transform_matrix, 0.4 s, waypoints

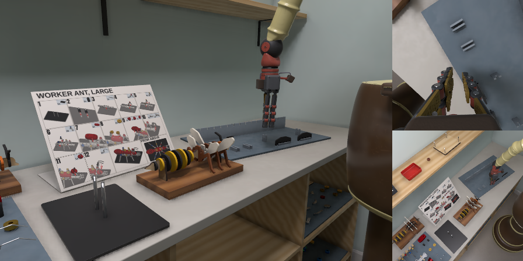R 470 192 123, 0 1 -100, 96 -29 -1, 20. Base. Camera -431 849 338, 90 -36 -23, -37 -93 0
matrix: 0.286 0.958 -0.004 0.470 0.958 -0.286 0.009 0.192 0.008 -0.006 -1.000 0.123; gripper: 0.020
base: 0.000 0.000 0.000

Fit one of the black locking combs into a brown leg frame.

matrix: -0.159 0.987 0.000 0.514 0.987 0.159 0.004 0.077 0.004 0.001 -1.000 0.082
